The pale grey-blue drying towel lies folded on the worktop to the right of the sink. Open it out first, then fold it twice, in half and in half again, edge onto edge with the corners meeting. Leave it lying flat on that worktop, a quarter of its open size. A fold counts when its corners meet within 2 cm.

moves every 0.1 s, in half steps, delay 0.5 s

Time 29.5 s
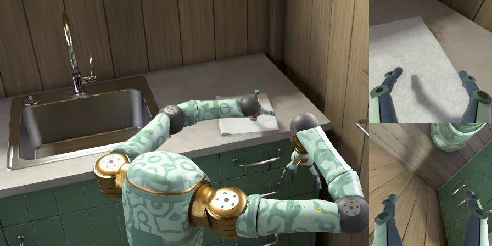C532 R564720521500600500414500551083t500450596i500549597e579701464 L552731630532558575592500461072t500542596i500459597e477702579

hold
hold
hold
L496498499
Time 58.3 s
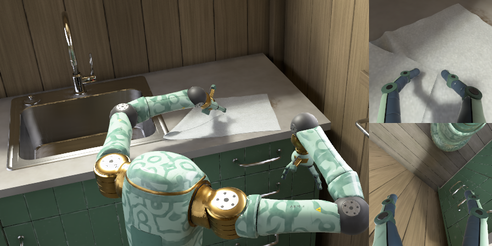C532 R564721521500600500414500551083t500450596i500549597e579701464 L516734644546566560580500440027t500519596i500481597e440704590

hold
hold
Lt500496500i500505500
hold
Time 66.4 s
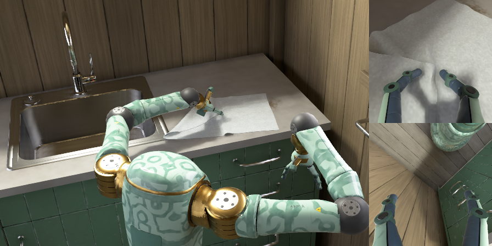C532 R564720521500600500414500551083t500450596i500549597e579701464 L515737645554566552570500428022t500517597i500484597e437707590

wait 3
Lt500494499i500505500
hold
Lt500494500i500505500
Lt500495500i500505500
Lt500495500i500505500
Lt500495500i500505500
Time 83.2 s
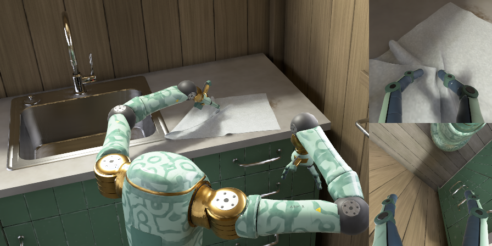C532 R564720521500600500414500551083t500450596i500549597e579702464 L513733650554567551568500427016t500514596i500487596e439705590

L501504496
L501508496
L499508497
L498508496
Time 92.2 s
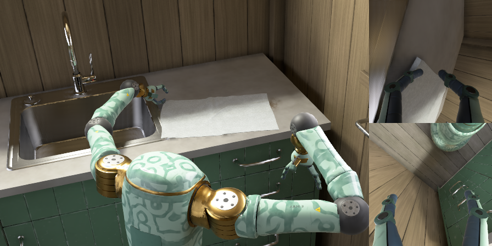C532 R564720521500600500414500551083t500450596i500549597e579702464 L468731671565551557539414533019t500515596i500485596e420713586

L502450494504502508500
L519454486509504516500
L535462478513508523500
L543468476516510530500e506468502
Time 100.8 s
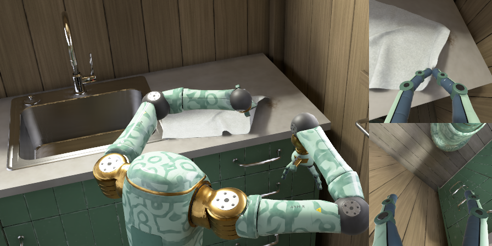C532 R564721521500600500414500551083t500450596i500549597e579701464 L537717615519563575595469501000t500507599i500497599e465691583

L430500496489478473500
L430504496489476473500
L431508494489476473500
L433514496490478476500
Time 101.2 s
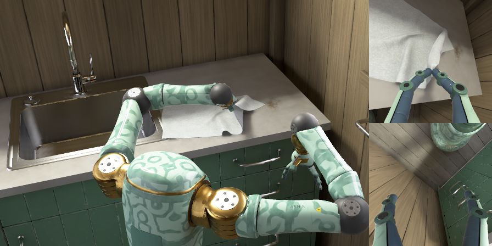C532 R564720521500600500414500551083t500450596i500549597e579701464 L522713614519564574585452520000t500507599i500497599e451689586

L433518496490478476500
L431524494489478473500
L431528494489478473500
L435532497490478476500
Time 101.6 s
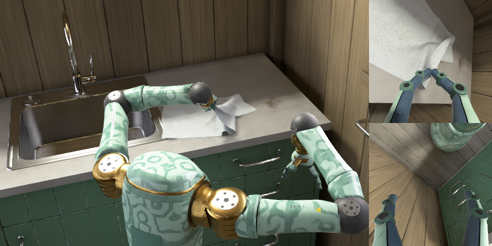C532 R564720521500600500414500551083t500450596i500549597e579701464 L508713614520567572570439538000t500506598i500497599e436692588

L439536497491480477500
L445540496492482480500
L453540495493486486500t500491496i500514492
L473526496497492491500t500490495i500516491
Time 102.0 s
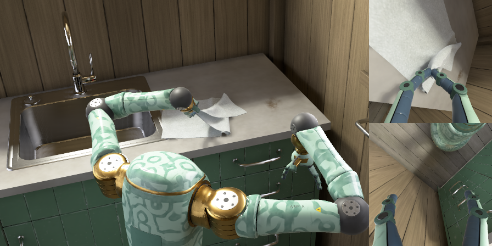C532 R564720521500600500414500551083t500450596i500549597e579701464 L493717613521569570549431553000t500506598i500497599e422697586

Lt500489495i500518490
Lt500498499i500501498
hold
hold
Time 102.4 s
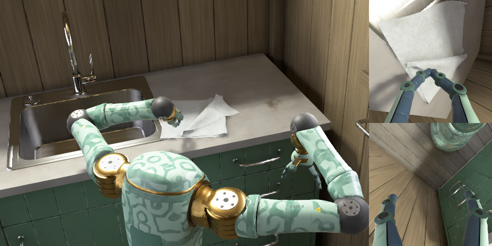C532 R564720521500600500414500551083t500450596i500549597e579701464 L479726612522570568526429565000t500504597i500498599e406704580

Lt500496499i500505497
Lt500495498i500508496
L501498498
Lt500496498i500507497
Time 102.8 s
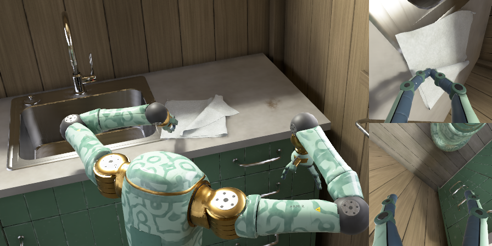C532 R564720521500600500414500551083t500450596i500549597e579701464 L477728612523570568523429566000t500504597i500496599e404705579

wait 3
Lt500497498
hold
hold
Lt500496498i500508496
hold
hold
Li500508496
L498498499501504503500
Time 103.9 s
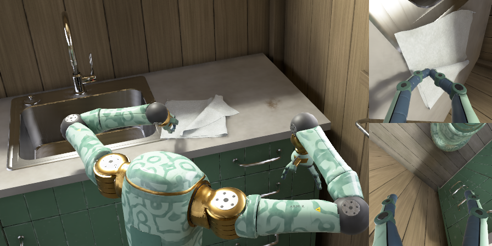C532 R564720521500600500414500551083t500450596i500549597e579701464 L477728612523570568523429566000t500503596i500496598e405705579

L500498500504514508500t500501499i500502498
L501500498508526513500t500510500i500492499
L501500498510532517500t500515500i500486500
L498498499509532518500i500487500
L500498500510530517500t500507500
L501500498510530517500
L501500498510532517500i500499500
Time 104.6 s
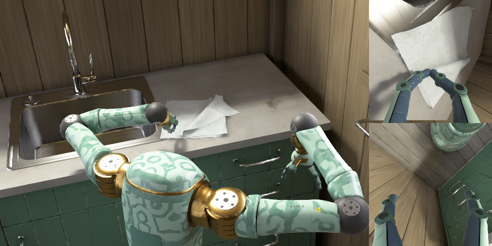C532 R564720521500600500414500551083t500450596i500549597e579701464 L478728612526569567534428561000t500505596i500495597e404705579

L501498498510532517500e492494494
L501498498510530517500t500499500i500501500
L501500498510530517500
L500500500509532518500
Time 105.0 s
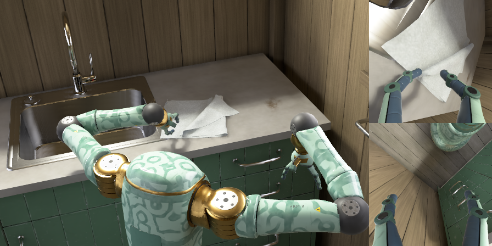C532 R564720521500600500414500551083t500450596i500549597e579701464 L478728612532568566555430545024t500518596i500483597e402705577

L500498500510532517500
L501498498510530517500
L501498498510530517500
L501498498510532517500
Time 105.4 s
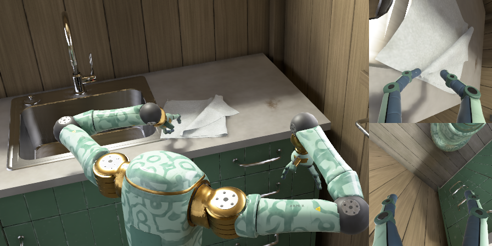C532 R564720521500600500414500551083t500450596i500549597e579701464 L479728612538568563570435528024t500517596i500483597e400704576

L500498500510532517500
L501500498510530517500
L501500498509530518500
L501498498509532518500
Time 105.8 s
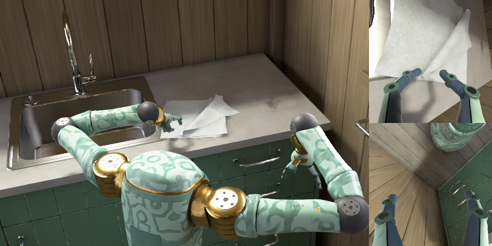C532 R564720521500600500414500551083t500450596i500549597e579701464 L479729612543568559582444505022t500517596i500483597e399705575

L501498498510532517500
L500498500510532517500
L500498500510530517500
L501498498510530517500
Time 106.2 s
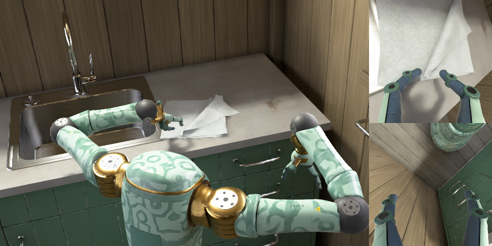C532 R564720521500600500414500551083t500450596i500549597e579701464 L480729612548570553587455481022t500517596i500483597e398705575

L501498498510532517500
L503498499510532517500
L503498499510532517500
Re499500502 L501500498509530518500e508490506
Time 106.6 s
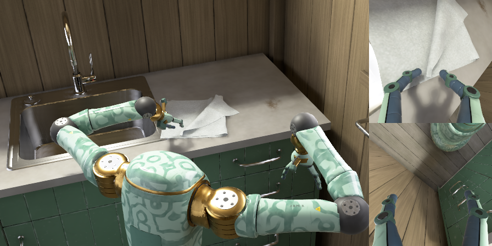C532 R564720521500600500414500551083t500450596i500549597e579701464 L480729613550573547585469458022t500517596i500484597e398704575

L501500498509530518500
L501498498510532517500
L501498498510528514500
L501498498506516509500
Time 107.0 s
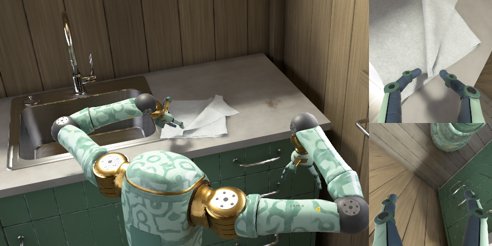C532 R564720521500600500414500551083t500450596i500549597e579701464 L481729613551576541576483437022t500517596i500484597e399704575

hold
hold
L498500499500498500500
L503506499500488500500
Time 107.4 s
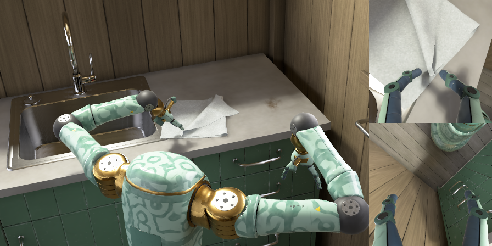C532 R564720521500600500414500551083t500450596i500549597e579701464 L481729613550579535560497420022t500517596i500483597e400702576

L507512500500478500500
L507514500500472500500
L507514500500474500500
L504516498500484500500
L501516498
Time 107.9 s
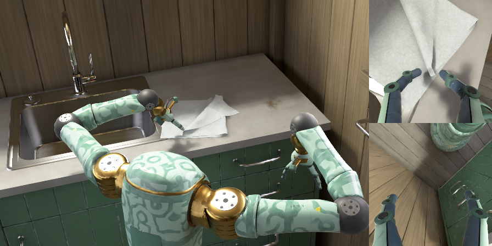C532 R564720521500600500414500551083t500450596i500549597e579701464 L481729613549580535558500419022t500517596i500484597e402702577

L499516497
L498516499
hold
L498502499
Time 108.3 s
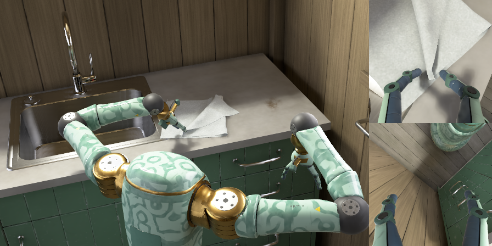C532 R564720521500600500414500551083t500450596i500549597e579701464 L483732613542580542571500429022t500517596i500484597e404702579

hold
hold
Lt500495500i500506500
hold
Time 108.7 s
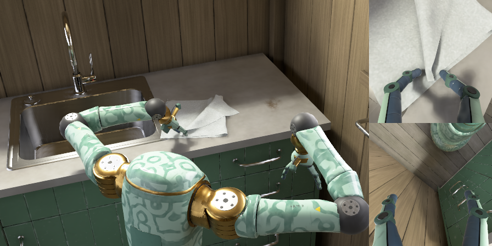C532 R564720521500600500414500551083t500450596i500549597e579701464 L483736613541580543572500431022t500517596i500484597e404704579

Lt500495500i500506500
Lt500495500i500506500
Lt500495500i500506500
Lt500495500i500506500
Lt500495500i500506499
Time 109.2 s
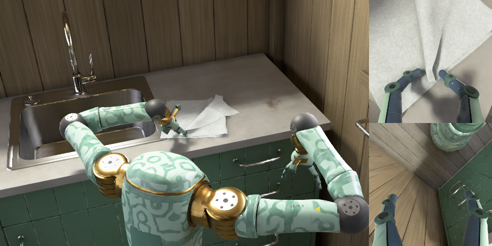C532 R564720521500600500414500551083t500450596i500549597e579701464 L483736613541580543572500431016t500514596i500487597e404704579

Lt500495500i500507499
Lt500495500
Lt500494499i500507499
Lt500493499i500508499
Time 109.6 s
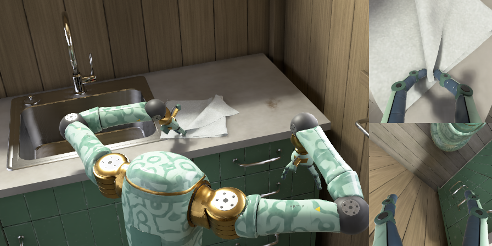C532 R564720521500600500414500551083t500450596i500549597e579701464 L483736613541580543572500431004t500508596i500493597e404704579

Lt500494498i500508498
Lt500491496i500513494
Lt500486493i500520489
L497496498t500483491i500524486
L492484497
L487472498
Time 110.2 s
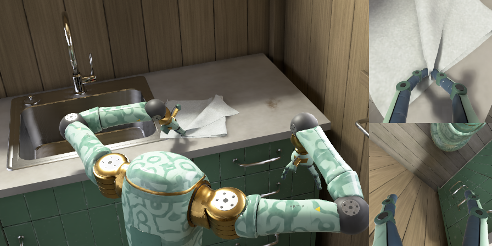C532 R564720521500600500414500551083t500450596i500549597e579701464 L483736613541580543572500431001t500505598i500494599e404704579

L488478497
L494490498
hold
hold
L499498497
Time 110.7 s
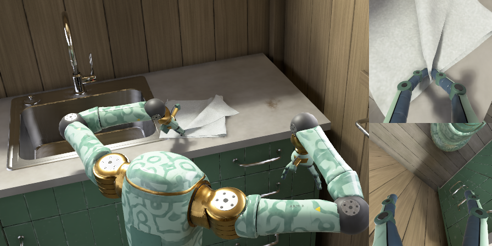C532 R564720521500600500414500551083t500450596i500549597e579701464 L483735613541580543572500431000t500505598i500494599e404703579

hold
L497498498
L485496497
L472494495
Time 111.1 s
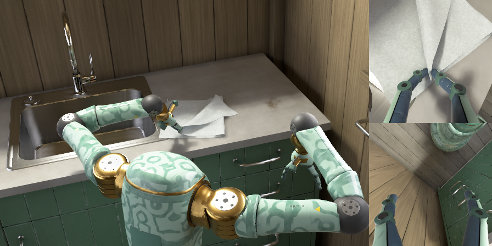C532 R564720521500600500414500551083t500450596i500549597e579701464 L481732613541580543572500431000t500505598i500494599e403703578

L466494494
L466496494
L471504497
L475510498
L476514496
L478514497
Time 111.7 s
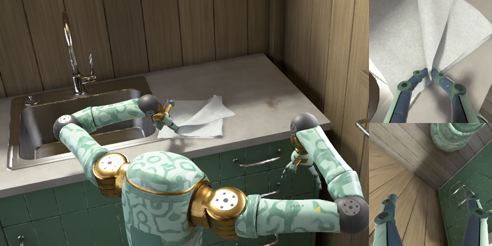C532 R564720521500600500414500551083t500450596i500549597e579701464 L477732613541580543572500431000t500505598i500494599e400703576

L487508498
hold
hold
hold
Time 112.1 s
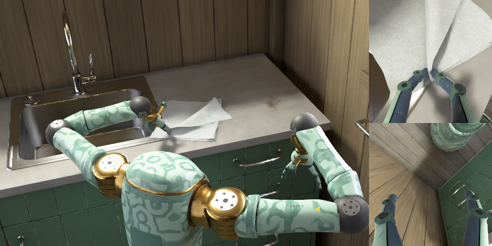C532 R564720521500600500414500551083t500450596i500549597e579701464 L471733612541580543572500431000t500505598i500494599e394705571

L506478499
L511458498
L514450497
L516448498
L523446499e525472517
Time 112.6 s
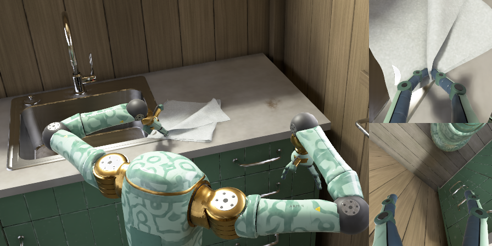C532 R564720521500600500414500551083t500450596i500549597e579701464 L469735612541580543572500431000t500505598i500494599e393705570

L528446497e531470521
L531444497
L532446495
L538448494
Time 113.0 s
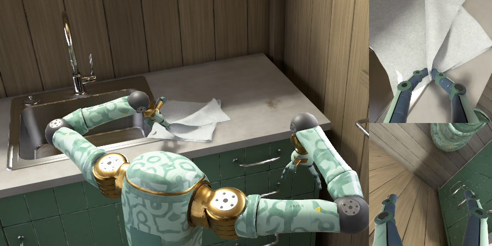C532 R564720521500600500414500551083t500450596i500549597e579701464 L472726612541580543572500431000t500505598i500494599e395704572

L543454493
L541456494
L532460495
L503466499
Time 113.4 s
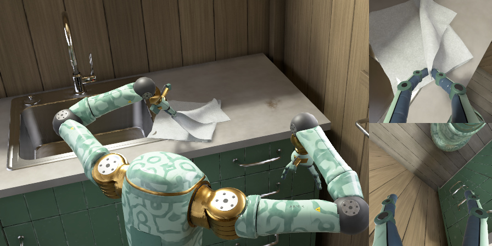C532 R564720521500600500414500551083t500450596i500549597e579701464 L478715612541580543572500431000t500505598i500494599e401698576

L475474505
L462478506
L464480507
L476488503
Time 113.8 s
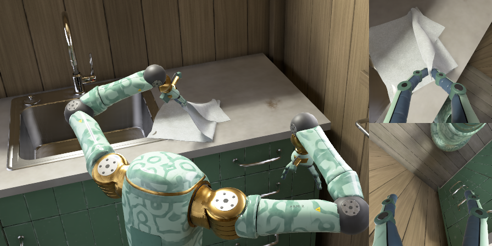C532 R564720521500600500414500551083t500450596i500549597e579701464 L488704611541581543572500431000t500505598i500494599e412691581

hold
hold
hold
hold
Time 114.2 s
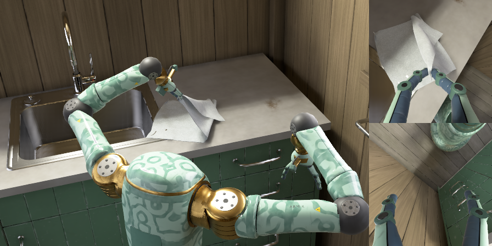C532 R564720521500600500414500551083t500450596i500549597e579701464 L482699612541580543572500431000t500505598i500494599e408691579

hold
hold
hold
hold
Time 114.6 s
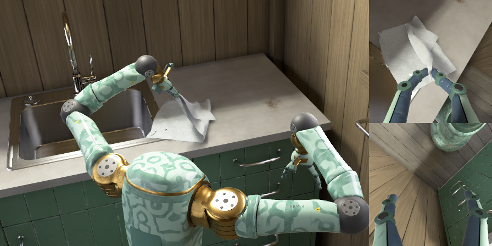C532 R564720521500600500414500551083t500450596i500549597e579701464 L481699613541580543572500431000t500505598i500494599e408691579

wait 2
L480510501
L463522501
L454528503
L456530501
L460534502
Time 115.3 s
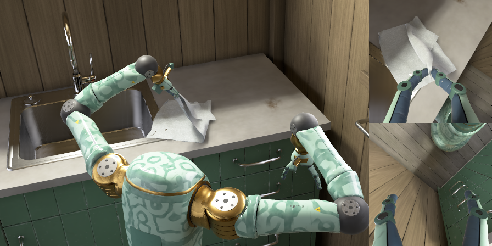C532 R564720521500600500414500551083t500450596i500549597e579701464 L481699613541580543572500431000t500505598i500494599e408691579

L464536500
L466540501
L468540500
L474538499
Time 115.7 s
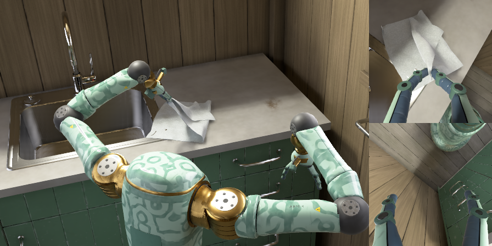C532 R564720521500600500414500551083t500450596i500549597e579701464 L473704613541580543572500431000t500505598i500494599e402695576

L479538498
L481540499
L484536499
L491522499
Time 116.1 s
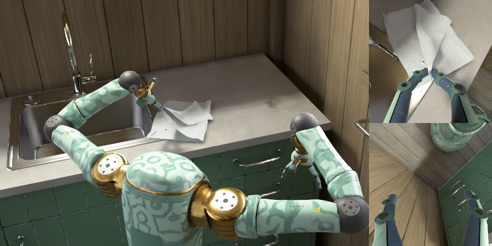C532 R564720521500600500414500551083t500450596i500549597e579701464 L466713614541580543572500431000t500505598i500494599e395700572

hold
hold
hold
hold
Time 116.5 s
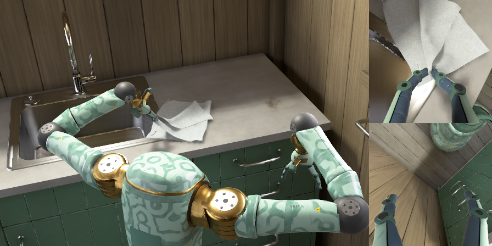C532 R564720521500600500414500551083t500450596i500549597e579701464 L461721614541580543572500431000t500505598i500494599e390704567

hold
L492512497
L488526497
L485532497
L489528498
L492524497
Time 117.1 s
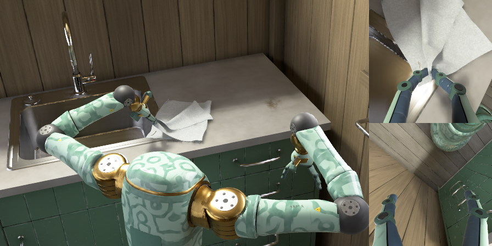C532 R564720521500600500414500551083t500450596i500549597e579701464 L461723614541580543572500431000t500505598i500494599e389705566

L495522497
L495520497
L495520497
hold
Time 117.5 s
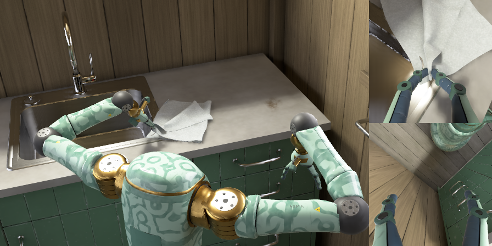C532 R564720521500600500414500551083t500450596i500549597e579701464 L458729614541580543572500431000t500505598i500494599e387706564

L498502499
hold
hold
Lt500484491i500523486
